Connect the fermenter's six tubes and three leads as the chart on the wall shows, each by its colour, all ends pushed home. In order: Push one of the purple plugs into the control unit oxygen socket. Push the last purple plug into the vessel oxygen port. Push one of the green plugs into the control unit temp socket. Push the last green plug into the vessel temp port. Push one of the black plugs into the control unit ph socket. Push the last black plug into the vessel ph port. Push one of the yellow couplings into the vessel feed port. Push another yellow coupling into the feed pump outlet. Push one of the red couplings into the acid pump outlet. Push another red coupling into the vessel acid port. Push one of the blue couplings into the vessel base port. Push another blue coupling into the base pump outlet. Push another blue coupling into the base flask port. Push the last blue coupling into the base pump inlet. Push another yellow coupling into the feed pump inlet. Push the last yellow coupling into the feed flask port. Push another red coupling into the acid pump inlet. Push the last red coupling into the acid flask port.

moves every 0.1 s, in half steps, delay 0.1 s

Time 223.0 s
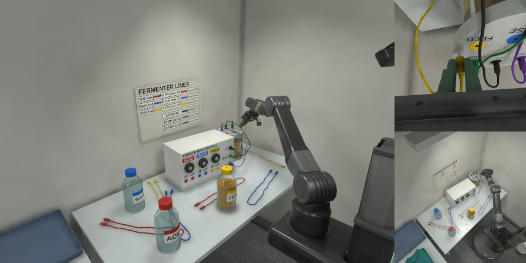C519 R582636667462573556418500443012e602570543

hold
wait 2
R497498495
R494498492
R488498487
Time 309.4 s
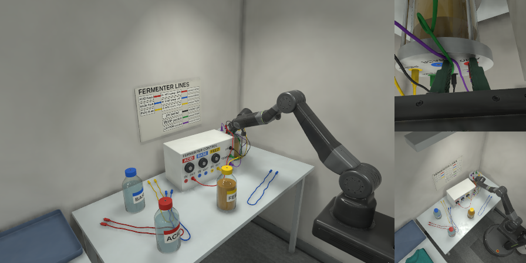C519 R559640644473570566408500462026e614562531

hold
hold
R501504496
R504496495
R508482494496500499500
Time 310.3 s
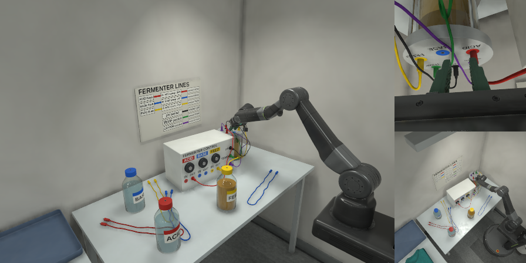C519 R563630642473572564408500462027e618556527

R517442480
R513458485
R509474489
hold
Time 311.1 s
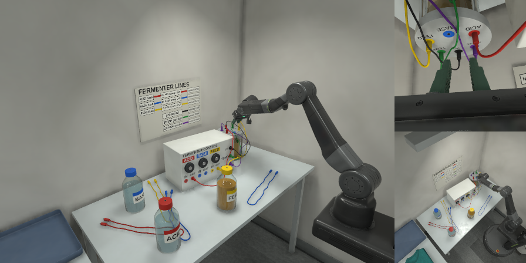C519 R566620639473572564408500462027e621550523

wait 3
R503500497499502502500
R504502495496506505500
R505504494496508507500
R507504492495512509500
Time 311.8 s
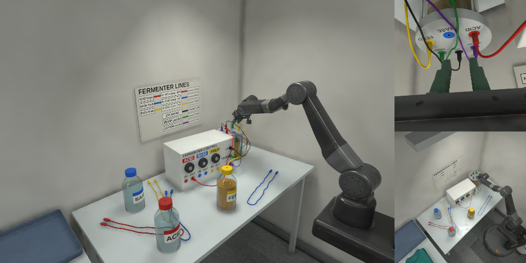C519 R566621638474572564407497465027e621550523

R509504489494516510500
R508506488492518512500
R509508487491520513500
R512510486488524516500
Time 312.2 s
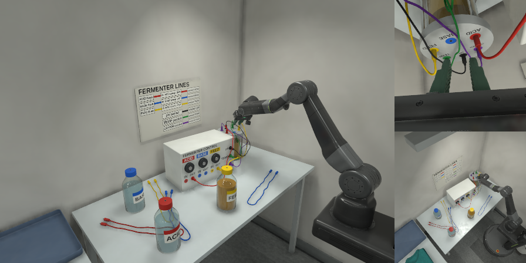C519 R568623637475574563404487477027e622549522

R515510483487528518500
R516512482488530519500
R516514482487534521500
R517516480486536522500
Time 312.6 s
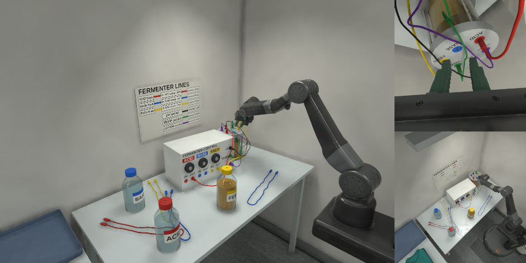C519 R571626633478576561404472500027e623548521

R518516479486538522500
R520514477486542522500
R521516476485544524500
R522516474486546525500
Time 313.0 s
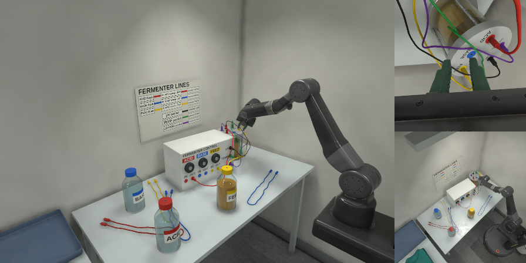C519 R575629629483579558415458533027e624546519

R524518473486550525500
R525518471486552528500
R525518471486552528500
R526518470488554526500
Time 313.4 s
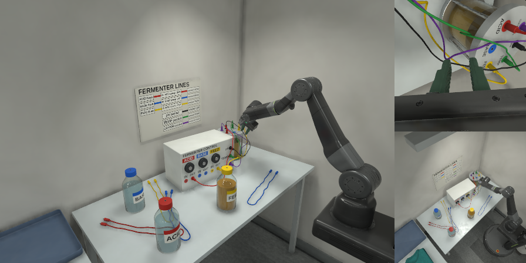C519 R580634623488583555444448565027e625544517

R526518470488556526500
R528518468489558525500
R531516468490560526500
R529516467490560526500
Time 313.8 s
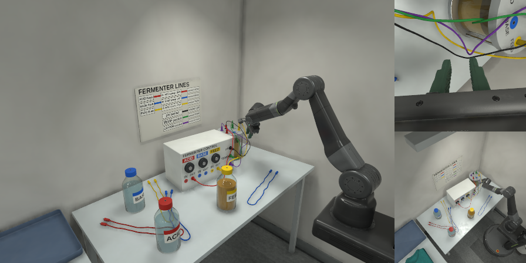C519 R586638617494586551488448585027e626542515

R531516468492560525500
R531516468493560523500
R529516467496560523500
R529514467496560523500
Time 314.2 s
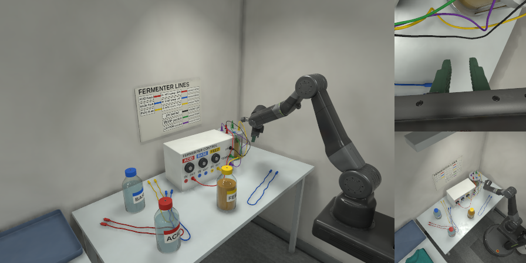C519 R592642610501588548537456581027e628541513

R531512468497560521500
R531512468498560520500
R529514467498558520500
R528512468500556518500
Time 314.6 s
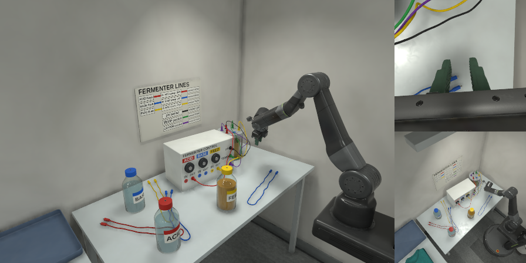C519 R599645603507589544576466555027e629539511

R529510470501554517500
R528510471501552517500
R528508471502552515500
R525508471504550514500
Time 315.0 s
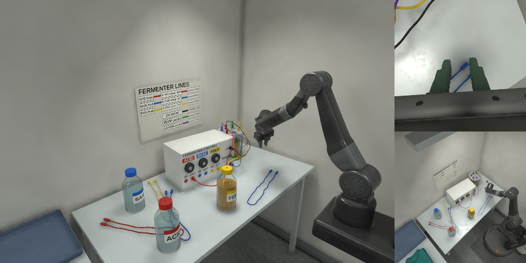C519 R605648597513590541596478519027e630537509

R524508473504546514500
R523506477505542512500
R523506477504540511500
R520504477505538510500
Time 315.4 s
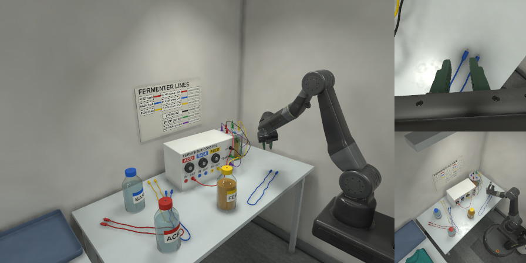C519 R610650592518591538598488484027e631536507

R518504479503534508500
R516504482503530508500
R516504485505528507500
R513502485505524504500
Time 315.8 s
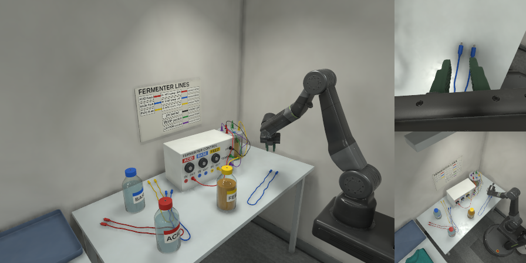C519 R614651588521591536591495460027e632536506

R512500486505520504500
R509500489503516505500
R508500491502512504500
R505500494502508501500
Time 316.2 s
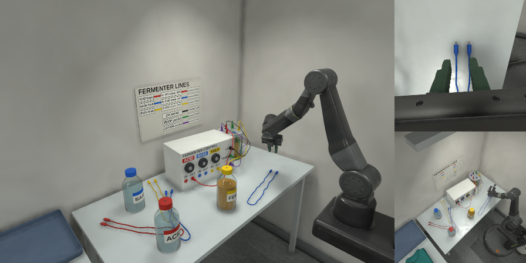C519 R616651585523591535585499447027e633535505

R504500495502504501500
hold
R501498498
hold
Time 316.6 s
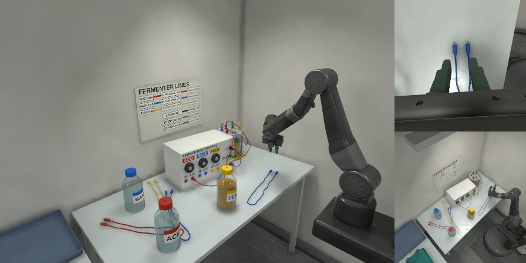C519 R617652585523591535583500444027e633535505

hold
R501506498503500497500
R504516498507500495500
R507532498512500492500
R508546497516500488500
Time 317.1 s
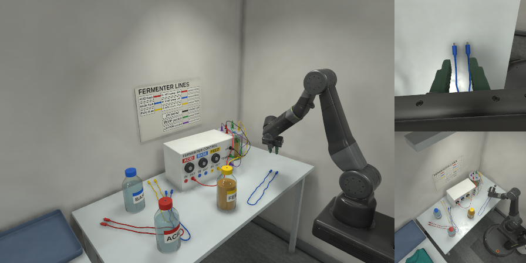C519 R617654585526589538583500444027e630537507

R512558495520500486500
R514564493523500486500
R511560491523500486500
R508550491519500487500
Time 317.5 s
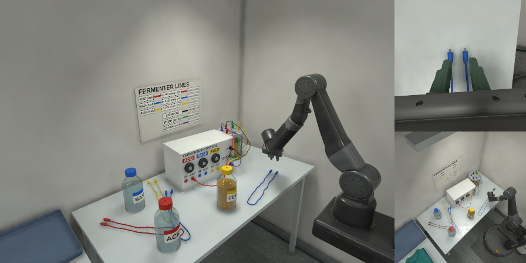C519 R620668584536578551583499444027e622545516

R508534494514500493500
R508520497508500497500
R505510497504500498500
hold
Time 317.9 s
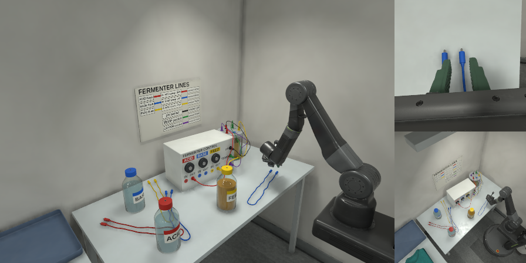C519 R621675583540571558583500444027e619550521

R501498498
hold
hold
R503504503
R506512505
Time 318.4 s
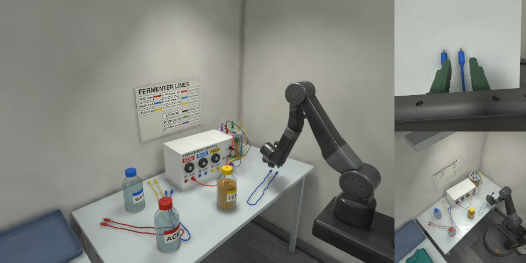C519 R621675583540571558583500444027e619550521

R509524511
R512534513
R515540516
R517540517501500498500
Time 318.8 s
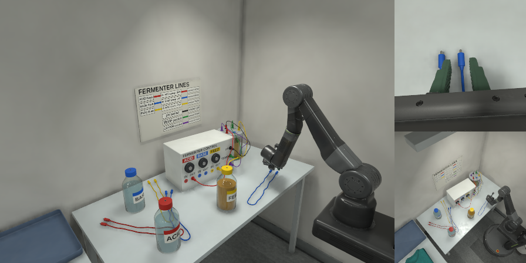C519 R624682586540571558583500444027e619556528

R514534518
R509528514500500500500
R506520508
R506514505
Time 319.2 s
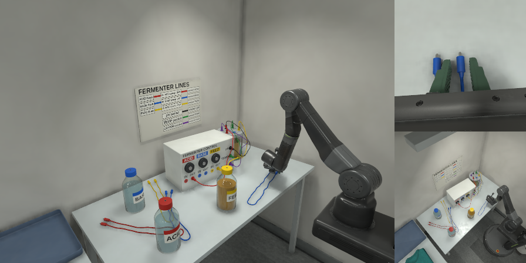C519 R626689590541570558582499443027e619562534

R505508504
R504504501
R503500500
hold
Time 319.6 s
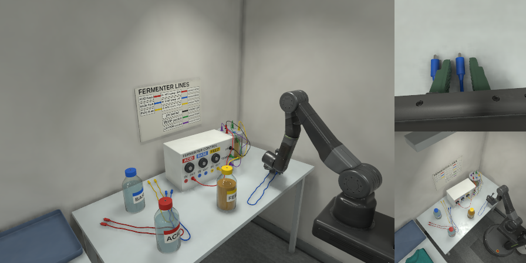C519 R626690590540571558583500444027e619562535

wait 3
R503500500500502500473
hold
R501500498500500500500
R501500498
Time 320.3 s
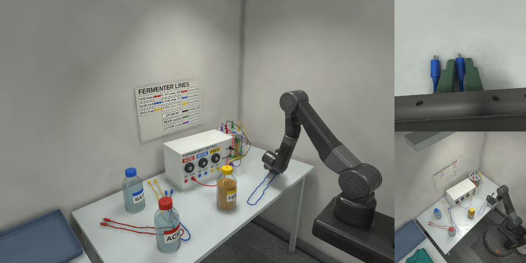C519 R627690591540571558582500443012e619562535

hold
hold
hold
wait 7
R501492498
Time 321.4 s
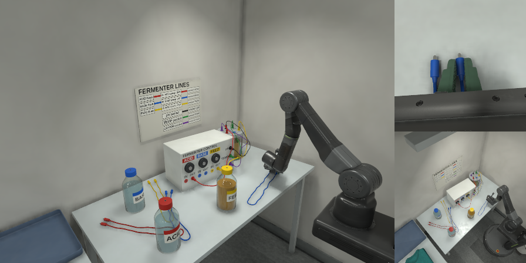C519 R627690591541571558582500443012e619562535

R501484498
R499468502502504501500
R496456505503510505500
R495448506505516510500
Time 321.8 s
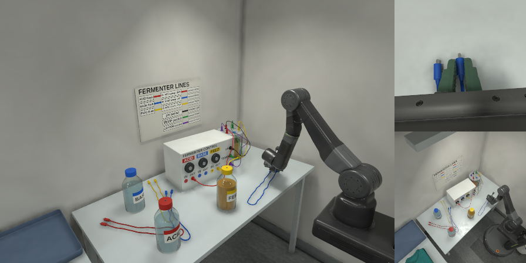C519 R626684591541571557580502440012e620558532

R495444506506522511500
R491442508508526512500
R487444512507528514500
R485444514505530515500
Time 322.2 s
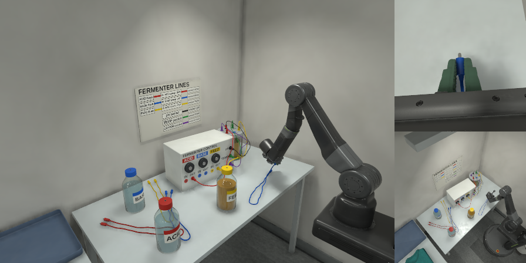C519 R624672594544573553567512427012e621551524

R482442514507530517500
R481440515507530517500
R482438521505528518500
R481438528506526521500
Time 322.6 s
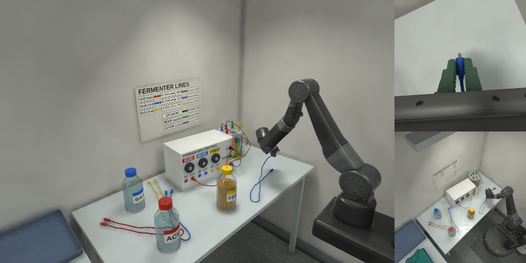C519 R620659598545577546546523414012e623546518

R478438531504526522500
R475438534503526521500
R474438536504526522500
R474440536503524524500
